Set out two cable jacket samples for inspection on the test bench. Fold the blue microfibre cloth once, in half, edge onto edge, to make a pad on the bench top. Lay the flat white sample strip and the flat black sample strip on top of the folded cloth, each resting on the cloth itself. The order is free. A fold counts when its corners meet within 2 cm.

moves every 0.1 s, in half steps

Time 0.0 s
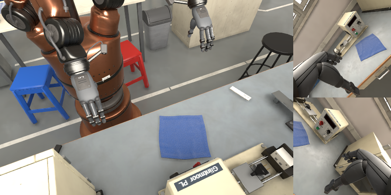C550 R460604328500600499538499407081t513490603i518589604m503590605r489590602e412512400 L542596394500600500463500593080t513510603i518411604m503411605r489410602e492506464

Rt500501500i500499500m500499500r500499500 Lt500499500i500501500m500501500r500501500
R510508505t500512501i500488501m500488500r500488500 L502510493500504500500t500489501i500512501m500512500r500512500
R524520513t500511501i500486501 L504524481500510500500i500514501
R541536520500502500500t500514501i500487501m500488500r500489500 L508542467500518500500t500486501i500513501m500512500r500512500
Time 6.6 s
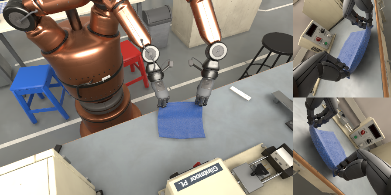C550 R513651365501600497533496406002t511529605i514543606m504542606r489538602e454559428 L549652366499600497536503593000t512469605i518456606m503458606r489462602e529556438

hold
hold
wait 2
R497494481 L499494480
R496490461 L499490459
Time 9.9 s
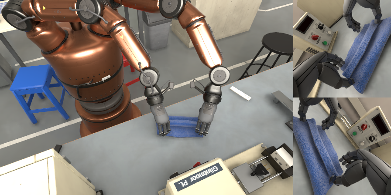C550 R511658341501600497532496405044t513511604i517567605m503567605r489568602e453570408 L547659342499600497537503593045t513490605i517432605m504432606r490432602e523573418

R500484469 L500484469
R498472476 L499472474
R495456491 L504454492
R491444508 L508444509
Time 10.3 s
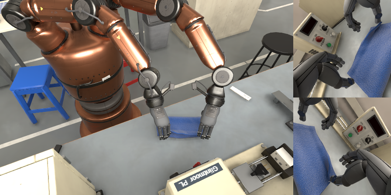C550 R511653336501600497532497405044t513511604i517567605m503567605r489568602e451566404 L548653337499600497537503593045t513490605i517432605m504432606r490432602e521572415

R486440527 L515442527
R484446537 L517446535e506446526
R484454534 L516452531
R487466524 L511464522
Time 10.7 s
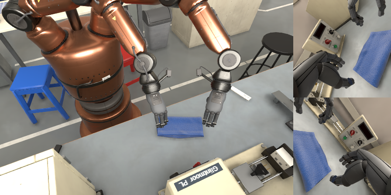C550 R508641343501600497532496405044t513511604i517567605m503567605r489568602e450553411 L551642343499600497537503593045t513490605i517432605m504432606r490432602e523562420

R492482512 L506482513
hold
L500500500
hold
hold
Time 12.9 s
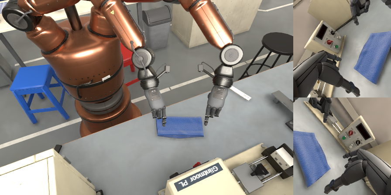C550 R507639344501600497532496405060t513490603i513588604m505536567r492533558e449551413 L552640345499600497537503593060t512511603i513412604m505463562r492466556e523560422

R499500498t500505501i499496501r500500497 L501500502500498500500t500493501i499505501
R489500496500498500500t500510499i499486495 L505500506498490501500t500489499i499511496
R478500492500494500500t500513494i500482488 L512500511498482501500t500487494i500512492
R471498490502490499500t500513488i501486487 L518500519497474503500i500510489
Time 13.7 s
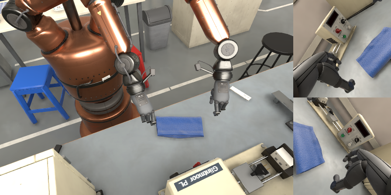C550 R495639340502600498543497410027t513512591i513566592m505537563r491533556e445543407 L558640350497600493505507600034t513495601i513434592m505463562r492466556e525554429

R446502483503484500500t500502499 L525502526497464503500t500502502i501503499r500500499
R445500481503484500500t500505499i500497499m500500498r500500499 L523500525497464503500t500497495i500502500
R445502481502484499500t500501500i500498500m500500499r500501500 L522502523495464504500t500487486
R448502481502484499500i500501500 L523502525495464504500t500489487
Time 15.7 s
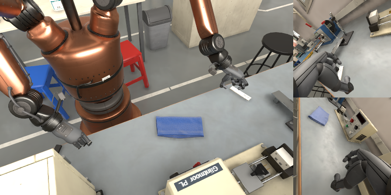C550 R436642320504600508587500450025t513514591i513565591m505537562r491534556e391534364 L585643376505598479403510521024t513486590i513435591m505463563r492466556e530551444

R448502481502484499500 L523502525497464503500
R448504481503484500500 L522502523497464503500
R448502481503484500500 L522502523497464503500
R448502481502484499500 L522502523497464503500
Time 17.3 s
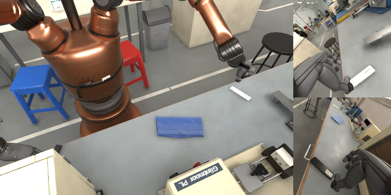C550 R401644309502599514599500484025t513514591i513565591m505537562r491534556e379545356 L602645393516597480424500436024t513486590i513435591m505463563r492466556e531563437

hold
R500500500
hold
R500500500
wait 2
R502522509 L502520493
R506546519 L503544485
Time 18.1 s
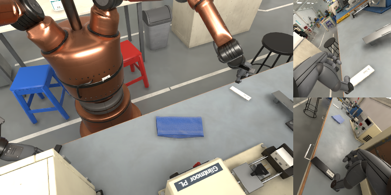C550 R402648310502599514599500484025t513514591i513565591m505537562r491534556e379546356 L603648392516597480423500436024t513486590i513435591m505463563r492466556e531564436

R505564525 L503564476
R505568525 L504568473
R504560517 L500560482
R501546510 L501548492
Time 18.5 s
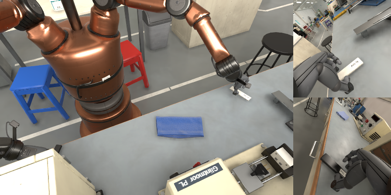C550 R403661314502599514599500484025t513514591i513565591m505537562r491534556e379554353 L603662387516597480424500436024t513486590i513435591m505463563r492466556e530578430

R501536504 L502536499
R501528502 L500528500
R500516500 L500516500
hold
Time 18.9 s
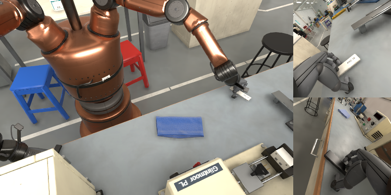C550 R403666314502599514599500484025t513514590i513565591m505537562r491534556e379558352 L603666387517597480423500436024t514486590i514435591m505463563r492466556e529584428

hold
R498502501t501504500i501495500 L500502500t500496500i500505500
R498500501 L500500500
hold
Rt500503500i500495500 Li500505500
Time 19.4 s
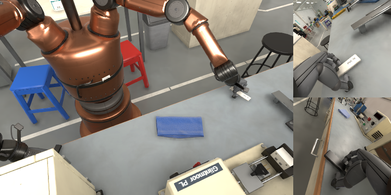C550 R403666314502599514599500484019t514517590i514561591m505537562r491534556e379558352 L604667387516597480423500436019t514483590i514439591m505463563r492466556e529584428

Lt500498500
Rt499497500i500496500 Lt500502501i501505501
Ri501496500 Lt500504500i501505500
Ri501496500 Li501505500
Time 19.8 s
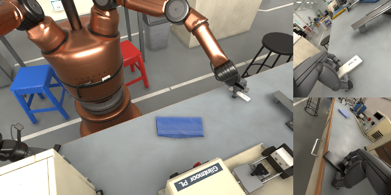C550 R403666314502599514599500484017t513516590i514556591m505537562r491534556e379558352 L604666387516597480424500436016t514483590i515444592m505463563r492466556e529583428

Ri500496500 Li500505500
R500498500i500496500 L500494500i500505500
R500488500i500496500 L498474501i500505500
R500474500i500495500e491480505 L497450500i501505500
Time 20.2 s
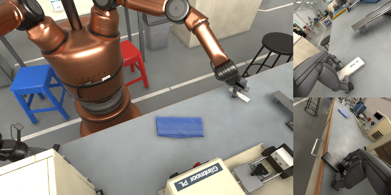C550 R403665314502599514599500484017t513515590i515552591m505537562r491534556e379558352 L603664387516597480423500436016t514486590i515450592m505463563r492466556e529581429

R498464501i500495500e491470508 L492438496500506500500i501505500
R498460501i500495500e498468510 L484438490500516500500i501505500
R505456503i500495500 L476454484500526500500i500505499
R511456507500504500500i501495500 L469476479500532500500t500498500i500502498m500500499r500500499e504456526
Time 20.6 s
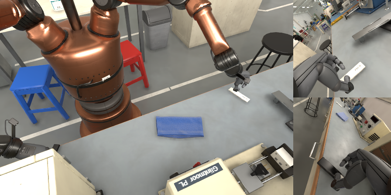C550 R403657315502599514599500484014t513515590i515546592m505537562r491534556e378551354 L600652385514597478417500445013t514486590i516456592m505463563r492466556e530568433

R522462510500510500500t500501500i500499499r500500499 L464490476500536500500t500496501i500502500
R533472517500516500500t501505500i501497498m500500498r500500498 L462496474500538500500
R542482522500520500500i500498500m500500501r500500499 L462500474500538500500t500495500
R546492524500520500500t501505500m500500501 L464502476500536500500t500495500i500501500m500500501
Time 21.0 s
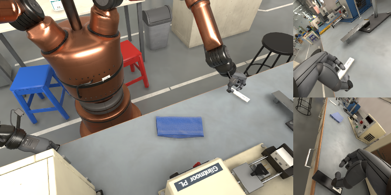C550 R410650318503599513596500473009t514519590i516543591m505537561r492534555e380542358 L592651379508597475405501470008t514481591i516457592m505463562r492466555e530561437

R548496522500520500500t501505500m500500501r500500501 L465500477500536500500t501495500r500500501
R546498524500522500500t501505500 L464500476501536502500t501495500
R546498524500522500500t500505500 L462498474501536502500t500495500
R548498525500522500500t500505500 L462498474498538501500t500495500
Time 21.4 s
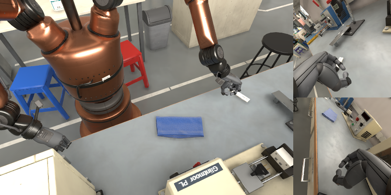C550 R421650323506599512591500458002t515525590i516542592m505537562r492534555e382538360 L583651374501597475400500497002t515475591i516458592m505464562r492466556e530557438

R546496524500522500500t500505500 L464500476498538501500t500494500
R546496524500520500500t500505500 L464500476500536500500t500494500
R546498527500520500500t500505500 L462500474500536500500t500494500
R546500527500522500500t500505500 L464500473500536500500t500495500e502500506
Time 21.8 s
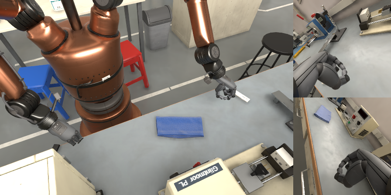C550 R431649328508599511583500444000t514530590i516542592m505537562r492534555e385536362 L575651368494597475403500525000t514469591i516458592m505464562r492466556e530556439

R548500525500522500500t500505500 L464500473500536500500t500495499
R548498522500522500500t500505500 L464500476500538500500t500498498i500502498r500500499
R545498522500522500500t500500499i500499499 L462498474500538500500t501498498i501503498m500500498r500500498
R545498522500522500500t501502498i501497498m500500498r500500499 L462498474500536500500m500500497r500500497
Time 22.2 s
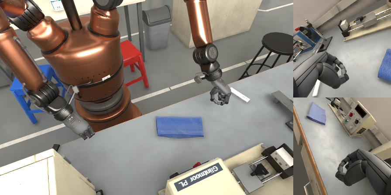C550 R442649333509599510573500431000t514534591i516543592m505537562r492534555e400534367 L567651362487597478414500551000t514467591i516457591m505464562r492466555e530555439

R546496524500522500500m500500497r500500498 L465500474500536500500
R546496524498522501500r500500497 L465500474500536503500m500500497r500500498
R546496524497522500500m500500497 L462498474500538503500r500499498
R545498522499522498500r500500498 L462498474500536500500m500500498
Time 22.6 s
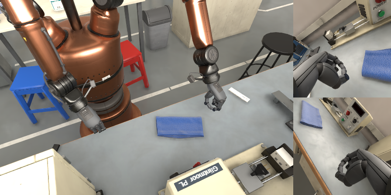C550 R452649338511599508560500420000t515533590i517542592m505537559r492534553e415532376 L558651357481597482432500573000t515467591i517458591m505463558r492466552e527553433

R546498524500522500500r500501498 L461498473500536500500
R548498525500522500500m500500499 L462500474500538500500
R548498525500522500500 L462500474500538500500
R546498524500522500500 L462502474500536500500
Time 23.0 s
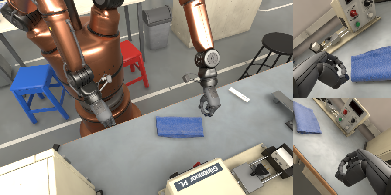C550 R463649343513599507546500411000t515533590i517542592m505537558r491535551e428533388 L550651351477597488455500589000t515467590i517458591m505463558r492465551e524553427

R546498524498522501500 L461500473500536500500t500498499
R548498525498522501500 L461498473500536500500
R546498524500520500500 L462500474500536500500i500502499e482512466
R545498522500520500500 L462502474500536500500
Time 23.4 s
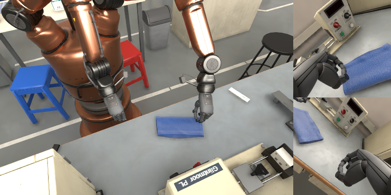C550 R473648349513599504531500405000t515533590i517542592m505537557r491535551e439537403 L542651346475597495481500598000t515467590i517458591m505463558r492465551e521556420

R545498522500522500500t500502499 L462510474500536500500
R545498522500520500500 L469520479500530500500
R541498520498518501500 L480536486500518500500
R533498517498516501500 L492546494500508500500
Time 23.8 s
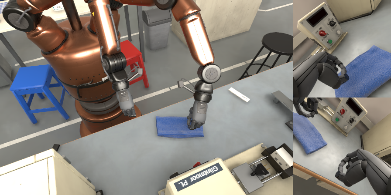C550 R483648353514599502516500401000t514533590i517542592m505537557r491535551e448544420 L535656341474597501503500600000t515467590i516458591m505463557r492465551e519563414

R524498513500512500500 L499544498t500499499
R516498510500508500500 L500532500
R508498504 L500516500i500501499
Rt500501499 L500504500
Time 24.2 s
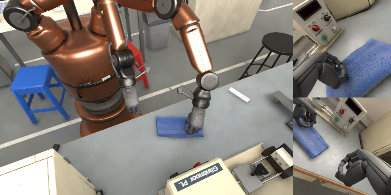C550 R487648355514599501510500400000t514533590i517542592m505537557r491535551e450548428 L535663341474597501504500600000t514467590i516458591m505463557r492465551e519569413

R500500500i500498499
hold
R497500500i500499499 L500494500
R489498496500496500500t500496501i499505500m500500501r500500501 L500474500t500504501i500495501m500500501r500500501
R482498491500492500500t499488502i498516501m500499503r500499503 L498452501t499512501i498485501m500500502r500501503
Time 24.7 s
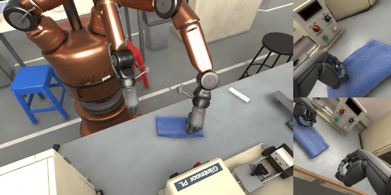C550 R486648355514599501511500401000t514532590i516543591m505537558r491535551e450548427 L535661341474597501504500600000t514468590i516457591m505463558r492465551e519567414

R473498486500488500500t499481501i497521501r500499504 L505438506500494500500t499518500i497479500r500501504
R465498483500486500500i497518500m500499503 L513436512500484500500t499514499i497482499m500500504
R459498480500484500500i499510499m500501503r500500502 L523452518500474500500t499510500
R458498478500482500500t500497499m500501502 L531474524500468500500t500504500i500496500
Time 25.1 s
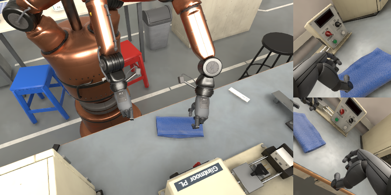C550 R479647351513599503521500402023t513514591i513564592m505536561r492534555e445540414 L538649343474597498493500600022t513485590i513436591m505464561r492466555e519555418

R457498476500480500500 L533488527500466500500
R454498476500478500500 L533494527500466500500
R452496475502480499500 L535498528500464500500
R454496476502480499500 L533498527500464500500
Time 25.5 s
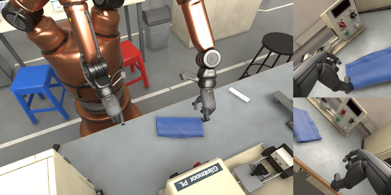C550 R469647346513599505536500407025t513514590i514565591m505537562r492534555e435534397 L546648349476597491467500594024t514486591i514434591m505464562r492466555e521551424

R454496476500480500500 L533496527500464500500
R454498476500480500500 L533498530500464500500
R454498476500480500500 L533498530500464500500
R452498475500480500500 L533498527500464500500
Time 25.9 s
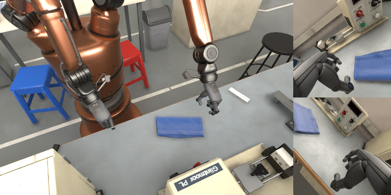C550 R459647341512599506550499413025t513514590i514565591m505537562r492534555e422531384 L553647355479597485442500581025t514486591i514434591m505464562r492466555e524549431

R454498476502480499500e438496448 L532498525500464500500
R455498475502480499500 L533498527500464500500
R454498476500480500500 L535498528500464500500e519512539
R455498478500480500500 L533496527500466500500
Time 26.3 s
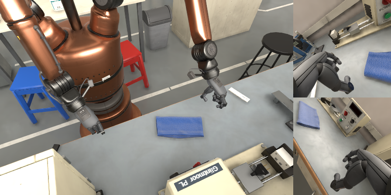C550 R449646335511599508563500422025t513514590i514565591m505537562r492534555e408531373 L561647360484597480422500563025t514486591i514434591m505464562r492466555e528550438

R454496476502480499500 L532498528500464500500
R455498475502480499500 L530498527499464498500
R455498475500478500500 L532498525499464498500
R455496478500478500500 L533498527500464500500
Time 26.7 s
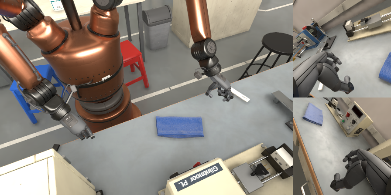C550 R439646330509599510574500433025t513514590i514565591m505537562r492534555e390533365 L568647366490597476408500539025t514486591i514434591m505464562r492466555e529552442

R455498478502480499500 L532498525500464500500
R454498473500480500500e396530476 L532496525500466500500
R454496471497482500500e464508494 L531496524500466500500
R455496475499482498500e511494504 L532498525500466500500
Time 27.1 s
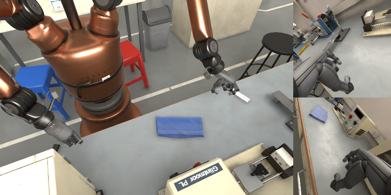C550 R428646324508599510583499444025t513514590i514565591m505537562r492534555e374536361 L575646372497597474401500513025t514486591i514434591m505464562r492466555e529552442

R460496481502478499500e515498503 L533500527500466500500
R455500478501478502500e506504498 L532498528500464500500
R451500476501480502500 L529496525502464499500
R452498475500480500500 L532496525502464499500
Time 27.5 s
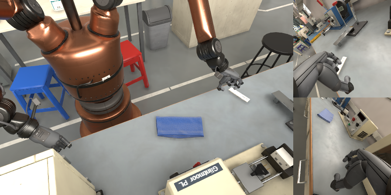C550 R418645319506599512591500458025t513514590i514565591m505537562r492534555e375537361 L583646377504597474401500486025t514486591i514434591m505464562r492466555e529553441

R455498478500480500500 L533500527500464500500
R455498478500480500500 L532498525500464500500
R457498476500480500500 L532498525500464500500e505522493
R458498478500482500500 L533496524500464500500
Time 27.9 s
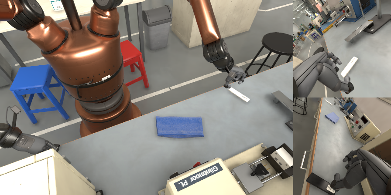C550 R408645314504599513596500473025t513514590i514565591m505537562r492534555e374540359 L590645383510597476409500459025t514486591i514434591m505464562r492466555e530556439

R463498481500484500500 L532498525500466500500
R470498483500486500500 L529496522499468498500
R477500488500490500500 L524498519502474499500
R482498491500492500500 L517498514502482499500
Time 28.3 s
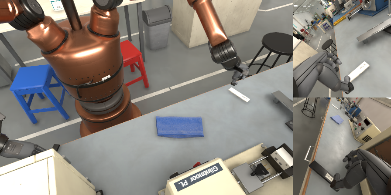C550 R401645311502599514598500483025t513514590i514565591m505537562r492534555e373544357 L597645388516597480421500439025t514486591i514434591m505464562r492466555e530561436

R490498495 L509500508500490500500
hold
hold
R501520507 L505520496
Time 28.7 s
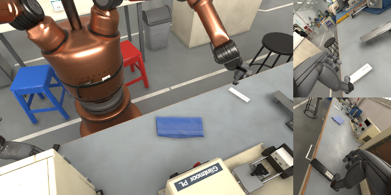C550 R400645310502599514599500484025t513514590i514565591m505537562r492534555e373544357 L598645389517597480424500435025t514486591i514434591m505464562r492466555e530562436

R503542513 L509542492500502500500
R504560517 L512560487
R504566520 L514566486500502500500
R503560516 L511558491
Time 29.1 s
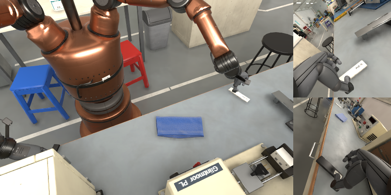C550 R401656313502599514599500485025t513514590i514565591m505537562r492534555e372551354 L601657386516597480423500436025t514486591i514434591m505464562r492466555e530574431

R502548509 L506546495499502498500
R500536503 L503536497
R498526501 L500528500
R500514500 L500514500
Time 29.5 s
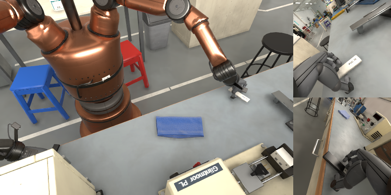C550 R401665315502599514599500485025t513514590i514565591m505537562r492534555e372558352 L602666386516597480422500437025t514486591i514434591m505464562r492466555e529582429

R500504500
hold
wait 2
Rt500504500i500495500 Lt500495500i500505500
hold
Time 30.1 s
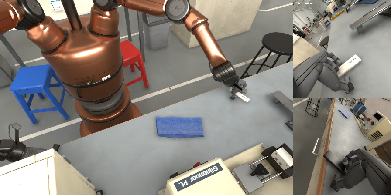C550 R401666315502599514599500485024t513514590i514565591m505537562r492534555e372558352 L602666385516597480422500437023t514486591i514435591m505464562r492466555e529583429

Ri500495500 Li500505500
Rt501502500i501495500 Li500505500
Ri501495500 Li500505500
Rt500502500i500495500 Lt501499500i501505500
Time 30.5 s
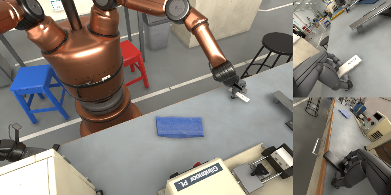C550 R401666315502599514599500485016t514518590i514558591m505537562r492534555e372558352 L602666386516597480422500437016t514481591i514442592m505464562r492466555e529583429

Rt500503500i500495500 Lt501497500i501505500
Rt500504500i500495500 Lt501496500i501505500
Rt500501500i500499500 Lt500500499i500501500
Rt500502499i500498498m500500499r500500499 Lt500498499i500502499m500500499r500500499
